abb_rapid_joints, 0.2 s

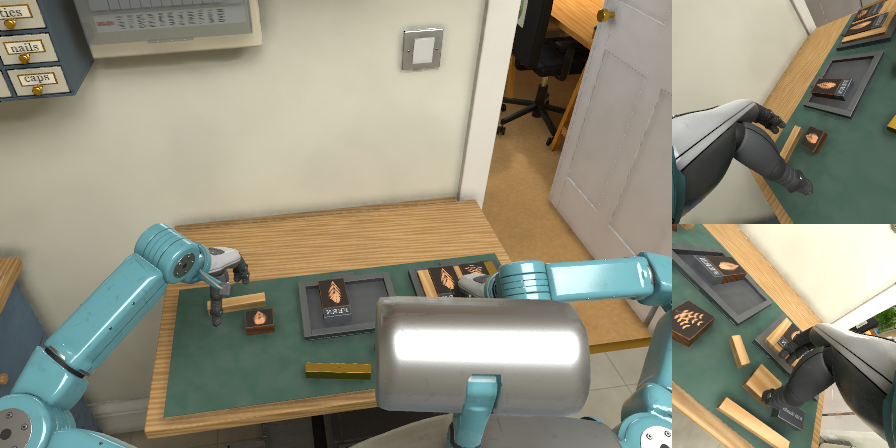R joints 116 49 -84 138 69 -91 84, 456 -152 957, 0 0 -100, 100 7 0, 57, tips 15 11 125, 22 83 126, 4 83 125. L joints 129 69 -89 112 95 -74 21, 520 281 1032, 0 0 -100, -90 43 0, 89, tips 15 5 125, 21 -99 126, 4 -99 125. Torso joints 179. Camera -155 171 1729, 77 -10 -63, -15 -99 -3
T_ROB_R: MoveAbsJ [116.5,49.4,-84.1,137.8,69.4,-90.6,83.8], vmax, fine, tool0;
T_ROB_R: g_MoveTo 56.8;
T_ROB_R: Set_thumb [15.2,11.0,124.6];
T_ROB_R: Set_index [21.5,82.7,125.6];
T_ROB_R: Set_middle [3.9,82.9,125.5];
T_ROB_L: MoveAbsJ [128.7,68.7,-88.9,112.5,94.7,-73.6,21.3], vmax, fine, tool0;
T_ROB_L: g_MoveTo 89.4;
T_ROB_L: Set_thumb [14.7,5.3,124.8];
T_ROB_L: Set_index [20.9,-98.9,125.7];
T_ROB_L: Set_middle [3.8,-99.3,125.2];
Set_torso [178.9];

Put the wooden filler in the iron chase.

T_ROB_R: MoveAbsJ [116.0,48.8,-84.8,139.2,68.3,-93.1,88.7], vmax, fine, tool0;
T_ROB_R: g_MoveTo 57.1;
T_ROB_R: Set_thumb [15.2,10.7,124.6];
T_ROB_R: Set_index [21.0,82.1,125.7];
T_ROB_R: Set_middle [3.9,83.4,125.5];
T_ROB_L: g_MoveTo 89.8;
T_ROB_L: Set_thumb [14.6,5.3,124.8];
T_ROB_L: Set_index [20.8,-98.9,125.7];
T_ROB_L: Set_middle [3.8,-99.1,125.2];
